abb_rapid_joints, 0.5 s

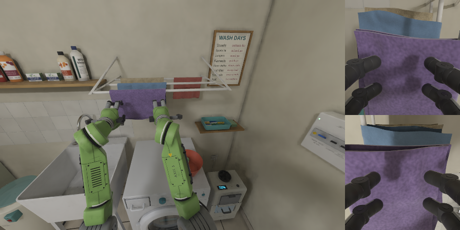R joints -25 19 48 85 138 80 -14, 696 5 578, 99 13 -9, -9 -1 -100, 50, tips 19 -33 147, 18 33 147, -18 33 146, -18 -33 146. L joints 1 20 40 99 156 88 -27, 699 203 578, 100 -1 -9, 9 0 100, 49, tips 19 32 147, 18 -33 146, -18 -33 147, -18 33 147. Torso joints 797. Camera 126 -9 832, 89 -9 -45, -11 -99 0
T_ROB_R: MoveAbsJ [-24.9,19.5,47.6,84.6,138.2,80.5,-14.1], vmax, fine, tool0;
T_ROB_R: g_MoveTo 49.6;
T_ROB_R: Set_thumb [18.6,-32.6,146.7];
T_ROB_R: Set_index [18.4,33.0,146.6];
T_ROB_R: Set_middle [-18.4,33.1,146.4];
T_ROB_R: Set_ring [-18.4,-32.9,146.1];
T_ROB_L: MoveAbsJ [1.3,20.3,39.7,99.0,156.4,88.0,-26.7], vmax, fine, tool0;
T_ROB_L: g_MoveTo 49.0;
T_ROB_L: Set_thumb [18.5,32.2,146.5];
T_ROB_L: Set_index [18.4,-32.8,146.4];
T_ROB_L: Set_middle [-18.4,-33.1,146.7];
T_ROB_L: Set_ring [-18.4,32.8,146.7];
Set_torso [796.5];

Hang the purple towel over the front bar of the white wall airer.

T_ROB_R: MoveAbsJ [-25.6,18.0,49.0,85.8,136.9,83.1,-15.1], vmax, fine, tool0;
T_ROB_R: g_MoveTo 48.5;
T_ROB_R: Set_thumb [18.7,-32.4,146.7];
T_ROB_R: Set_index [18.4,32.0,146.6];
T_ROB_R: Set_middle [-18.4,32.1,146.4];
T_ROB_R: Set_ring [-18.4,-32.9,146.2];
T_ROB_L: MoveAbsJ [1.3,19.0,41.2,100.2,155.2,91.1,-27.9], vmax, fine, tool0;
T_ROB_L: g_MoveTo 48.2;
T_ROB_L: Set_thumb [18.5,32.7,146.7];
T_ROB_L: Set_index [18.4,-32.9,146.5];
T_ROB_L: Set_middle [-18.4,-32.1,146.7];
T_ROB_L: Set_ring [-18.4,32.6,146.8];
